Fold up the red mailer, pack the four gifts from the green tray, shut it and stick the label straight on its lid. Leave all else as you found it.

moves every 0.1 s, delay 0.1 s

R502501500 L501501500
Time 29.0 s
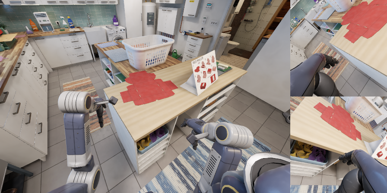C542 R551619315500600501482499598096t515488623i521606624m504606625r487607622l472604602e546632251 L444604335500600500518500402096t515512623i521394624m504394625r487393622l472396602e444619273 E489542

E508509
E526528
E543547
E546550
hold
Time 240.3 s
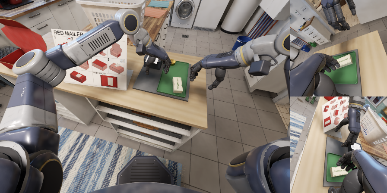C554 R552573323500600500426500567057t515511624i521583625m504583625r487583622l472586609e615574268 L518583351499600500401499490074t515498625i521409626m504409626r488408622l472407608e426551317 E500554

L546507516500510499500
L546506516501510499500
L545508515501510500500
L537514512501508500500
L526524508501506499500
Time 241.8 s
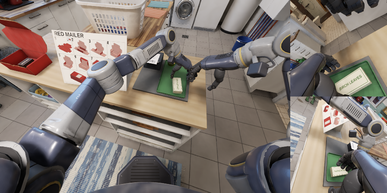C554 R552573323500600500426500567057t515511624i521583625m504583625r487583622l472586609e615574268 L546603361500600500401500511074t515498625i521409626m504409626r488408622l472407608e463559315 E500554

hold
hold
L498515498
L498529499e502511499
L498531499e503511499
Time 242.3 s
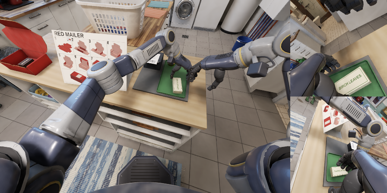C554 R552573323500600500426500567057t515511624i521583625m504583625r487583622l472586609e615574269 L546608361500600500401500511074t515498625i521409626m504409626r488408622l472407608e463562315 E500554

L499524499e505508499
L499517498
L499512498
L498507498
hold
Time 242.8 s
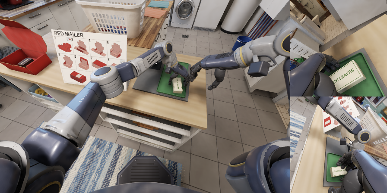C554 R552573323500600500426500567057t515511624i521583625m504583625r487583622l472586609e615573269 L546617361500600500401500511074t515498625i521409626m504409626r488408622l472407608e463565315 E500554

hold
L499500499
hold
hold
hold
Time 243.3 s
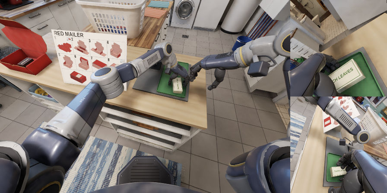C554 R552573323500600500426500567057t515511624i521583625m504583625r487583622l472586609e615573269 L546618361500600500401500511074t515498625i521409626m504409626r488408622l472407608e463565315 E500554

hold
Rt500491500i500508500m500508500r500508500l501505499 Lt500496500i500504500m500505500r500505500l500504501
Rt500489500i500510500m500510500r500511500l501507498
Rm500509500 Lt500496500i500504500r500505500l500504501
Rl500503499 Lt500496500i500504500m500505500r500505500l500507501
Lt500496500i500504500m500505500r500505500
Lt500496500i500504500m500505500r500505500l500505500
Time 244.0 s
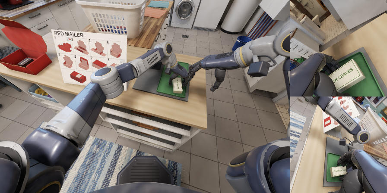C554 R552573323500600500426500567078t515500624i521593625m504593625r487594622l473593607e615573269 L546618361500600500401500511061t515492625i521415626m504416626r488416622l472416610e463565315 E500554

Lt500496500i500504500m500505500r500505500l500503500
Lt500496500i500504500m500506500r500505500l500503500
Lt500496500i500505500m500506500r500505500l500504500
Lt500496500i500505500m500506500r500505500l500504500
Lt500496500i500505500m500506500r500505500l500504500
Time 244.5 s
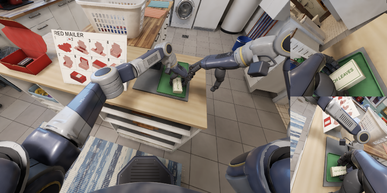C554 R552573323500600500426500567078t515500624i521593625m504593625r487594622l473593607e615573269 L546618361500600500401500511049t515487625i521422626m504424626r488423622l472421609e463565315 E500554

Lt500501500i500506500m500501500r500505500l500504500
L499495498i500506500m500500499r500505500l500504500
L499486498t500499500i500501500m500502499r499500500l500505500
L499473499t500490499i500502499m500504499r499500500l500504500
L499459499t501483498i500504499m500505499r500501500
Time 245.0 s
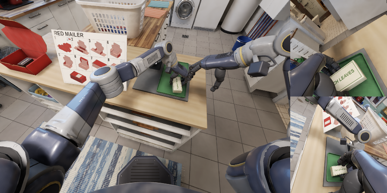C554 R552573323500600500426500567078t515500624i521593625m504593625r487594622l473593607e615573268 L546614361500600500401500511048t515489625i521426626m504426625r487427622l472427609e463562315 E500554

L496452497t501479497i500508498m500506499
L492454496500499500500t500481497r501503499
Re500500501 L482465493500496500500t500481497i500510498m500508498l500502500e476483506
L469480489500493500500r500503499e455491508
R498501504500501500500 L459490486500491500500
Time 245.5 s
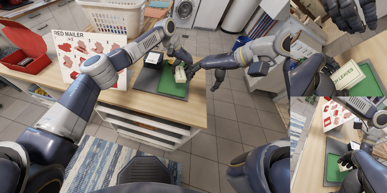C554 R552573323500600500426500567078t515500624i521593625m504593625r487594622l473593607e615574269 L538591359500600501400500505044t516486624i521426625m504427625r488427621l472429610e450554318 E500554

R496503522500506500500 L454493483499490500500t499481497r500502500
R495506539500511500500 L452493481499490500500
R494507547500514500500e492489523 L451492481499490500500e445497491
R494507549500514500500e490487525 L451492482500490500500e447494487
R495507548501514499500e488488526 L451491482500489500500e450495483
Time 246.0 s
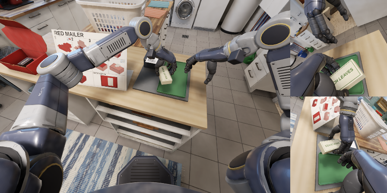C554 R550576343499600499440500580078t515500624i521593625m504593625r487594622l473593607e612570278 L513587350500600501401500486044t516486624i521426625m504427625r487427622l472430610e419554315 E500554

R495507548501514499500e486490526 L451492481499489500500e453497480
R495506548501514500500e484490526 L451491482499490500500e456496477
R494507549501514500500e482490526 L451491482499490501500e458496473
R495507549501514500500e480488527 L451492482500490501500e460497471
R495507548501514500500 L451492482500489500500e463497467
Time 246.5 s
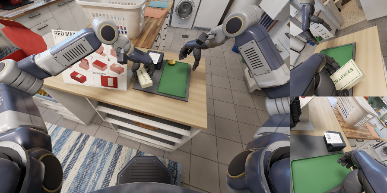C554 R548579369500600499462501593078t515500624i521593625m504593625r487594622l473593607e603564292 L487582340500600501406500466044t516486624i521426625m504427625r488427622l472430610e394552301 E500554

R495507548501514500500 L452491482499489500500e465500465
R495506549502514499500 L452491482499490500500t498481497r500503499l501501500
R495507549501514499500 L452492483500490500500e471501461
R495507548501514500500 L451492483500489501500e474499458
R495507548501514500500 L451491482499489501500e477500457
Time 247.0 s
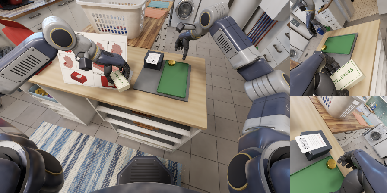C554 R546583394500600499484501599078t515500624i521593625m504593625r487594622l473593607e587558307 L463578332500600501414501449044t516486624i521426625m504427625r487428621l472430610e377553278 E500554

R496508546502514500500 L452491482499490500500e481504456
R497517537502511500500 L452492482500490500500e485504455
R498527526501508499500 L457493484500490500500
R499539513 L476496490
R501542503501502500500 L494499496
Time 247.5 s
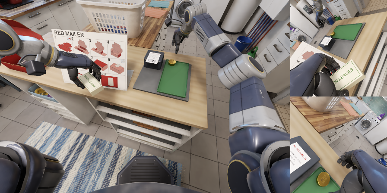C554 R544593414500600499504501600078t515500624i521593625m504593625r487594622l473593607e570557315 L438573324501600501425501433044t516486624i521426625m504427625r487428621l473430610e370556257 E500554

R503529500 L502500500499500501500
L502500500
R500501498
hold
hold
